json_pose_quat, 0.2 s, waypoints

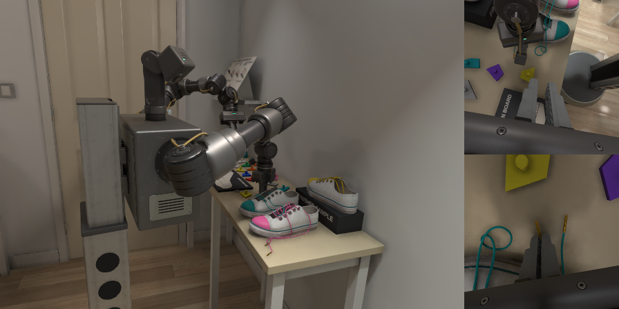R 516 83 26, 0 0 -100, 93 36 0, 2. L 461 237 259, -4 -57 -82, -100 7 0, 12. Base. Camera -154 -898 507, 45 86 -25, 89 -46 4
{"right": {"position": [0.516, 0.083, 0.026], "rotation": [0.001, -0.564, -0.826, 0.000], "gripper": 0.002}, "left": {"position": [0.461, 0.237, 0.259], "rotation": [0.220, 0.651, -0.696, 0.206], "gripper": 0.012}, "base": [0.000, 0.000, 0.000]}

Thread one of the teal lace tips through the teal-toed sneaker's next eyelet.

{"right": {"position": [0.516, 0.083, 0.029], "rotation": [0.001, -0.568, -0.823, 0.000], "gripper": 0.000}, "left": {"position": [0.461, 0.237, 0.258]}}
